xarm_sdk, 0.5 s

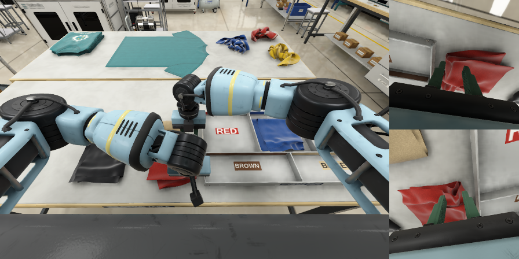R 490 20 880, -17 0 -99, 0 -100 0, 34. L 356 15 878, 21 0 -98, 0 100 0, 36. Base. Head 0 52. Camera 160 0 1361, 62 0 -79, 0 -100 0
right.set_servo_cartesian([490.1, 19.7, 879.7, -179.9, 9.8, 0.0])
right.set_gripper_position(260)
left.set_servo_cartesian([356.3, 14.8, 877.9, 179.9, 12.2, -179.9])
left.set_gripper_position(276)
base.move(0.0, 0.0, 0.0)
head.move(0.0, 52.0)

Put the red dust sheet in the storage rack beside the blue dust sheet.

right.set_servo_cartesian([488.3, 15.5, 839.3, -180.0, 10.2, 0.3])
left.set_servo_cartesian([363.6, 11.6, 839.6, 179.9, 10.4, -179.9])
left.set_gripper_position(215)
base.move(0.0, -0.1, 0.0)
head.move(-0.1, 52.0)
